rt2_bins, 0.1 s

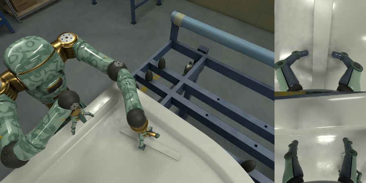R 356 -36 968, 0 0 -100, 0 100 0, 83, tips 0 -50 96, 0 49 97. L 581 91 902, 26 5 -97, 21 -98 0, 40, tips 0 25 84, 0 -25 85. Camera 750 -131 1647, -40 42 -82, 76 65 -3

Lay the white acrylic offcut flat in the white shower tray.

0 128 128 128 128 128 128 0 128 128 128 128 128 128 128 128 126 128 128 128 134 128 128 128 128 128 128
